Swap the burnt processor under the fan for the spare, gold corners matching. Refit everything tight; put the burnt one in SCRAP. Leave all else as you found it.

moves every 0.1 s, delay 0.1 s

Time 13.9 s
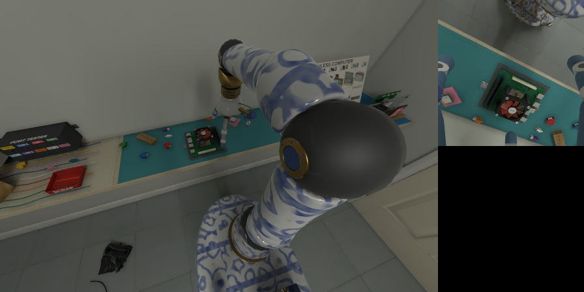C552 R509601353500600500403500474142t500418647i571541647m429541647e530531274 E485551

hold
E510498
E535494
E568489
E597485
E614482
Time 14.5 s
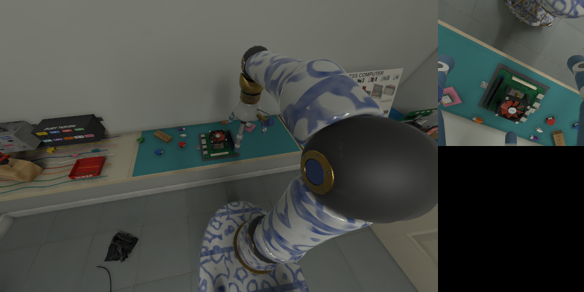C549 R537601348500600500400500497142t500418647i571541647m429541647e539531266 E498549

E613482
E593485
E560491
hold
hold
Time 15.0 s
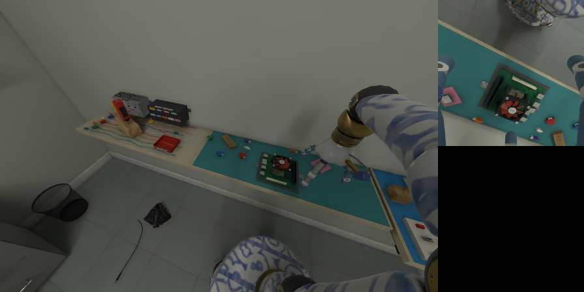C545 R584603319500600500409500541142t500418647i571541647m429541647e550533245 E524545

hold
hold
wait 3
B500502499
B500507498
B501512496
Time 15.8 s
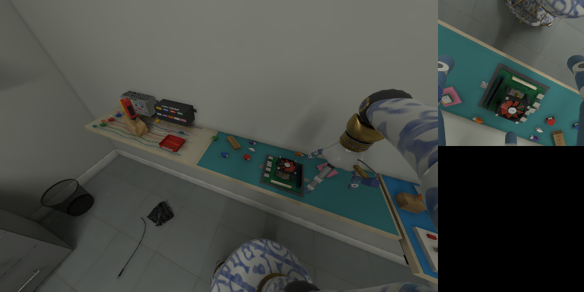C545 R585603318500600500409500542142t500418647i571541647m429541647e549533245 E525545

B501517495
B501522493
B501527492
B502531491
B502536489
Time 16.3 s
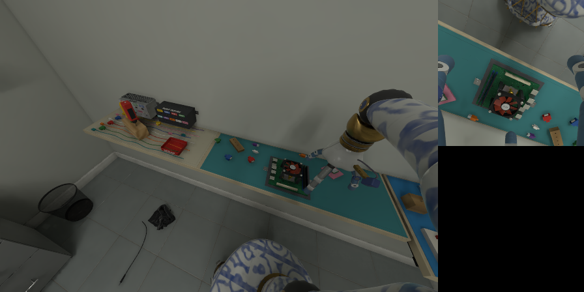C545 R585603318500600500409500542142t500418647i571541647m429541647e548533246 E525545

B502540488
B502543487
B503546486
B503549485
B503551484
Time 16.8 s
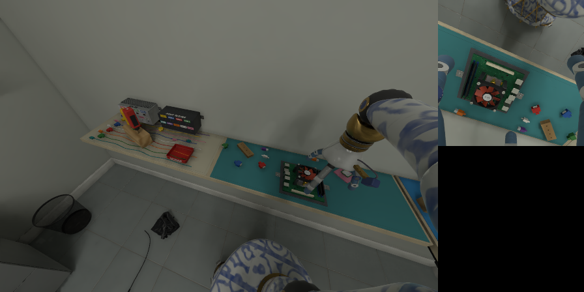C545 R585603318500600500409500542142t500418647i571541647m429541647e550533245 E525545

B503553483
B503555483
B503556483
B503556483
B504556483
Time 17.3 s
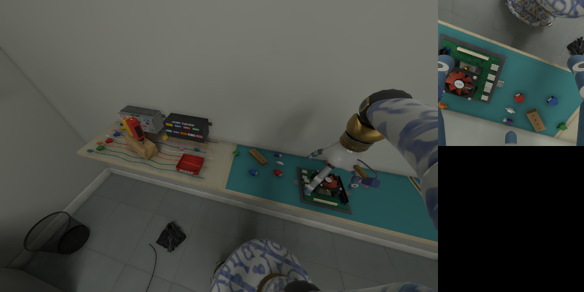C545 R585603318500600500409500542142t500418647i571541647m429541647e550533245 E525545

B504555483
B503554483
B503553484
B503552484
B503549485
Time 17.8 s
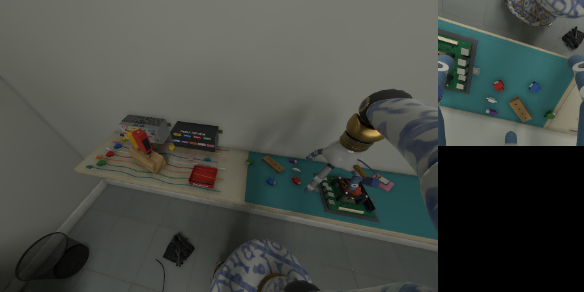C545 R585603318500600500409500542142t500418647i571541647m429541647e550533245 E525545

B502546486
B502543487
B502539488
B502535489
B502531490
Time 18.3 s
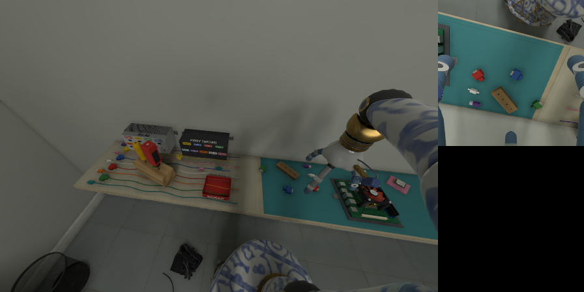C545 R585603318500600500409500542142t500418647i571541647m429541647e550533245 E525545

B501527492
B501522494
B501517495
B501512496
B500507498
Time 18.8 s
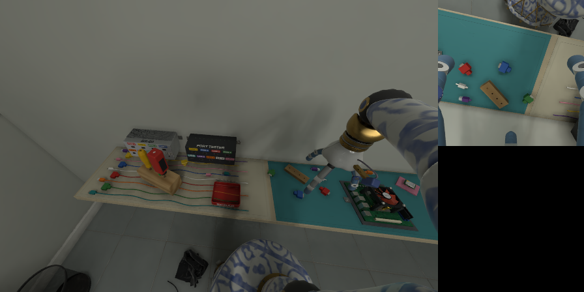C545 R585603318500600500409500542142t500418647i571541647m429541647e550533245 E525545

hold
hold
hold
hold
hold
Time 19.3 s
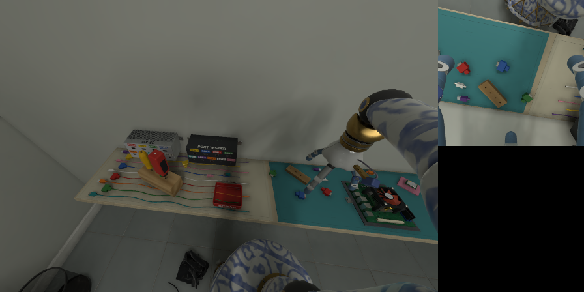C545 R585603318500600500409500542142t500418647i571541647m429541647e550533245 E525545

R500497500
R500491500e500492500
R500485500e500483500
R500480500e500478500
R500475500e500479500
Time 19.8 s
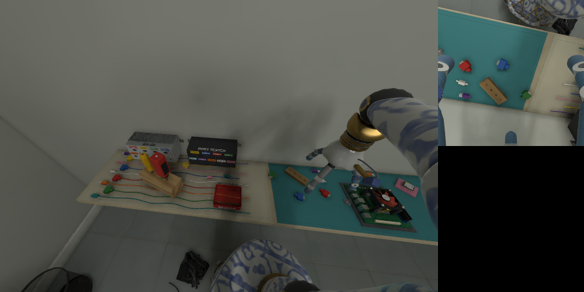C545 R585602318500600500409500542142t500418647i571541647m429541647e550533245 E525545

R500474500e500480500
R500478500e500480500
R500480500e500480500
R500481500e500480500
R500480500e500480500
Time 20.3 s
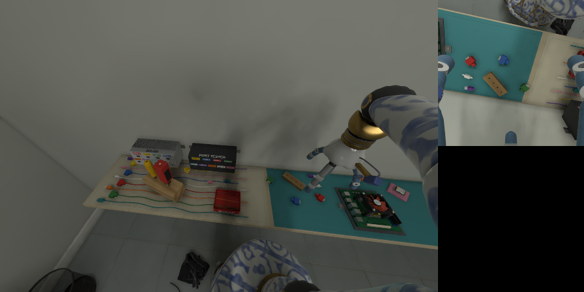C545 R585601318500600500409500542142t500418647i571541647m429541647e550533245 E525545

R500480500e500480500
R500480500e500480500
R500480500e500480500
R501481500e500480500
R501481500e500480500
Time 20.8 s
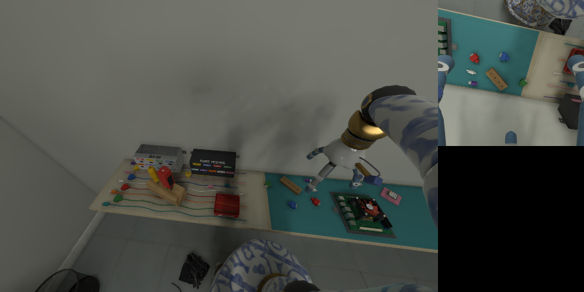C545 R585601318500600500409500542142t500418647i571541647m429541647e550533245 E525545

R500484500e500480500
R500489500e500483500
hold
hold
hold
